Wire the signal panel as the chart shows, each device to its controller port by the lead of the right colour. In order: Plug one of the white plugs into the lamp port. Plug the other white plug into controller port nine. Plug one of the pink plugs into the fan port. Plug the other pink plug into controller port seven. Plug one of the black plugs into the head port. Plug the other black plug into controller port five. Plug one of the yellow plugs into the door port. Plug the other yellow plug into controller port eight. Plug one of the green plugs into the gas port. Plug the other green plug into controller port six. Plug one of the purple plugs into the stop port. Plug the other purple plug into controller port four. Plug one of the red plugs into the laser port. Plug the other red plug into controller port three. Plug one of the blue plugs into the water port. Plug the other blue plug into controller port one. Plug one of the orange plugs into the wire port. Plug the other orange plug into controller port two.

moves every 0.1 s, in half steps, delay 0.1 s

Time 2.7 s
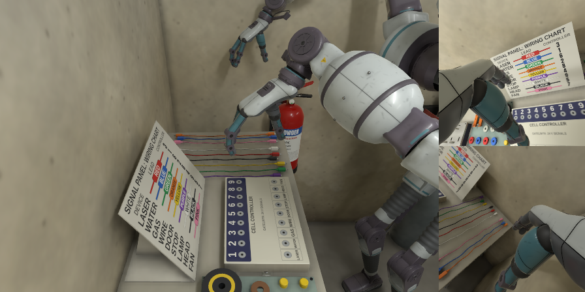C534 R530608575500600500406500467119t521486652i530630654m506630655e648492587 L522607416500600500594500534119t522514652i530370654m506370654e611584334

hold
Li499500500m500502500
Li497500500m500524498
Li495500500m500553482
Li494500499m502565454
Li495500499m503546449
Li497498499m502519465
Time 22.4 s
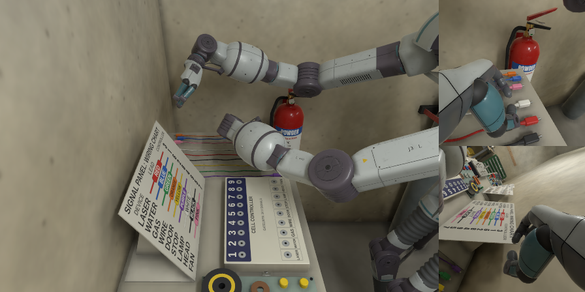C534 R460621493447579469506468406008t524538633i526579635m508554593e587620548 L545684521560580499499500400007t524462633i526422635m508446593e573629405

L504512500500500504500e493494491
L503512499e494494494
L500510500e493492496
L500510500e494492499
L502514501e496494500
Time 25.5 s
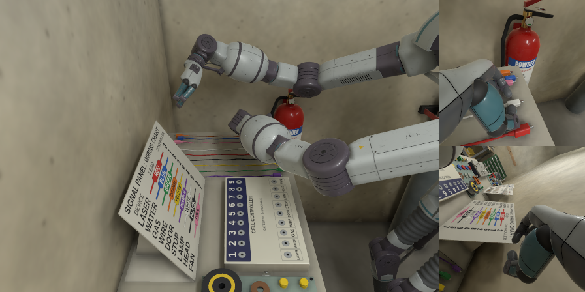C534 R460621493447579469506468406008t524538633i526579635m508554593e587621548 L552688527557582494501493400008t524462634i526422635m508446593e568621405

L501500503501498498500
hold
hold
hold
hold
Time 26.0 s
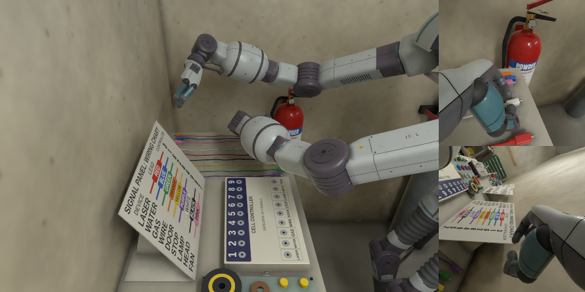C534 R460621493447579469506468406008t524538633i526579635m508554593e587621548 L552688528559581496502493400007t524461633i526422635m508446593e569622407

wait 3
L501502498504500498500
L500504496510498492500
L501508494511496490500
L500508496509498493500
L500508500
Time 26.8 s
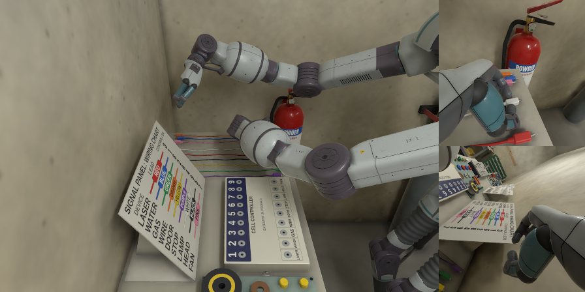C534 R460621493447579469506468406008t524538633i526579635m508554593e587621548 L553689527562578501504499400007t524461633i526422635m508446593e571626405

L500508500
L500500500
Lt499501501
Lt499501501
hold
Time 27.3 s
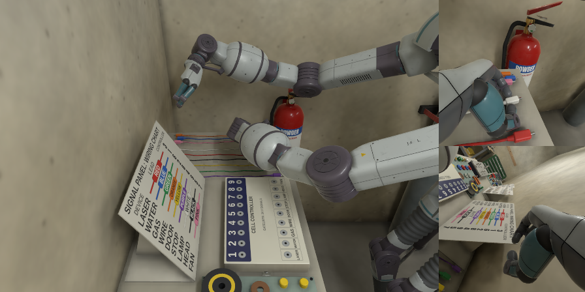C534 R460621493447579469506468406008t524538633i526579635m508554593e587621548 L553689527563578502503500400007t524462633i526422635m508446593e571627405

hold
hold
hold
L500500500500498500500t499500500i500501500
Lt500496500i501504500
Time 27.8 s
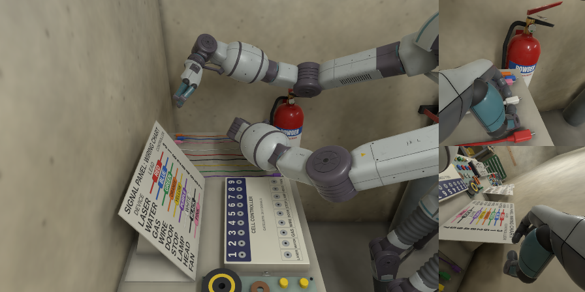C534 R460621493447579469506468406008t524538633i526579635m508554593e587621548 L553689527563578502503500400007t524462633i526422635m508446593e571627405

L500500500500498500500i501505500
Lt500496500i500505500
Lt500497500i500505500
Lt500499499i500502499
Lt500495498i501506497m500500497
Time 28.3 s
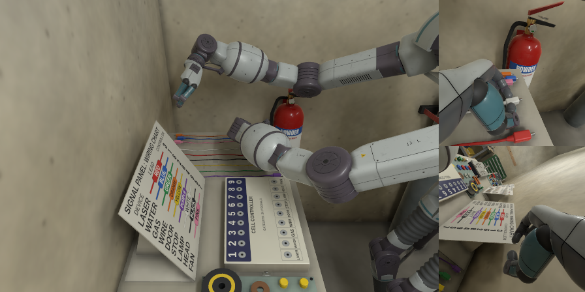C534 R460621493447579469506468406008t524538633i526579635m508554593e587621548 L553689527563578503505500400001t524458633i527427636m508446593e571627404

L500498500t501490496i502510495m500501496
L503480495501500503500t501491496m500500496
L507460485500500507500t501494498i501506497m500500496
L511450467499504513500m500500496
L516454449500510516500t501493497i501507496m500500496
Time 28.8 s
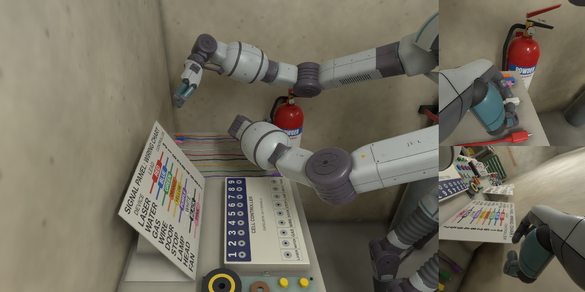C534 R460621494447579469506467406008t524538633i526579635m508554593e587620548 L553684526560580503505500400000t524457633i527428635m508446587e568624397

L520464435500520519500t502492496i502509495m500500496e478470431
L522472429500526519500t502490496i502510495m500500496e481470435
R501504503502502501500 L516474435501526522500t502489495i502511494m500500496e484470441
R502514508 L509474447503522523500t502488494i502513493e487474448
R505528515506506506500 L501472459504518521500t502487494m500499498e490474459
